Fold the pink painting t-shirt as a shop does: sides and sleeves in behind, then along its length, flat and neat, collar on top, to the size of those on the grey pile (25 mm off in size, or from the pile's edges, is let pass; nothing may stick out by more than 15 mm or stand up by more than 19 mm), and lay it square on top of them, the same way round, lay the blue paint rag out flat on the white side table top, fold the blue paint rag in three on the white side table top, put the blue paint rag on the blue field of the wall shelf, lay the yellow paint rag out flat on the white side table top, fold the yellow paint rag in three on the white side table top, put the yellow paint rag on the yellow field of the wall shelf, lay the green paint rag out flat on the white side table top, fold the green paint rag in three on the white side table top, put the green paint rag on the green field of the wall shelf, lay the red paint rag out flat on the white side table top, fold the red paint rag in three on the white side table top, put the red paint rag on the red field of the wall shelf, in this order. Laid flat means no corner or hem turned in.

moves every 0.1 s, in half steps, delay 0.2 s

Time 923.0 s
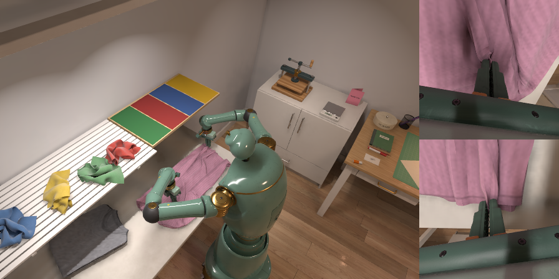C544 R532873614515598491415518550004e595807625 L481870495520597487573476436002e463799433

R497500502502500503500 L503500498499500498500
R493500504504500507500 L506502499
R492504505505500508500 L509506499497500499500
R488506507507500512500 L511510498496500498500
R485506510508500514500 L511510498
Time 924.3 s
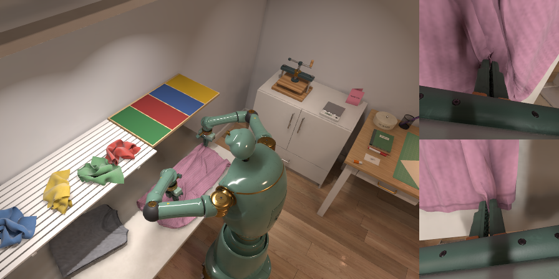C544 R526875617500600500413500550004e597810625 L485873494522596483573472437002e463800435

R503500501500500500514 L503498498500500500516
R504500500500500500529 L507498496500500500530
R505498497 L510496494
R504494495 L510492494
R503470498 L505470497
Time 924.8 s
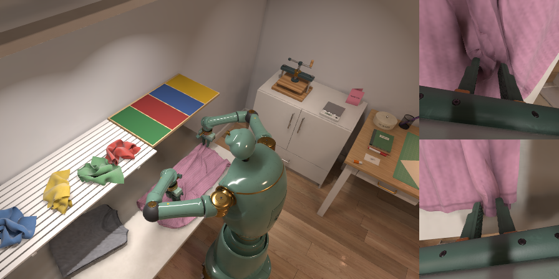C544 R527875617500600500413500550033e598810625 L486873494522596483573472437032e463800435

R505446497500498500511 L502448499501498502514
R517442482500486500500 L506452501504490507500
R528448466500474500500 L510466505507482512500
R536454459499468498500 L513474506507478515500
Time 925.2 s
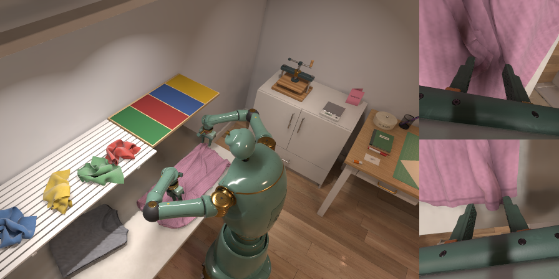C544 R527869616500600500413500550044e599807626 L487867493522596484573473437046e463797433

R534458460499468498500 L512476504508478516500
R522474475499480498500 L512476504508478516500
L510476505508478516500
L510476505508478516500
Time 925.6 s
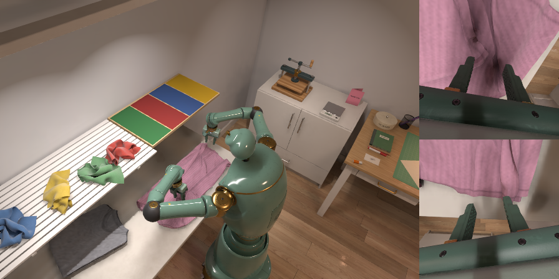C544 R534859609500600500405500530044e604802626 L489861494513599492584485448046e464793430

L510478505510480515500
L507486503505488508500
L503494501
L500498500500500500500
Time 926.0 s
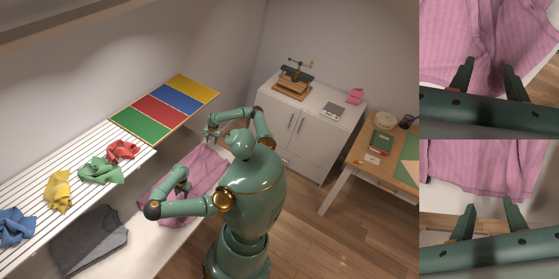C544 R535858607500600500404500527044e604802626 L491856495501600500593499462046e465788429

hold
R502498499
L502500499 B491499500
B477496500
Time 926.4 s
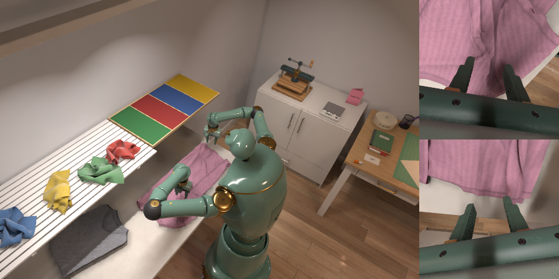C544 R535858607500600500404500527044e604802626 L492855496500600500593500464046e465788429

B463494499
B453492500
B448491499
B450492499
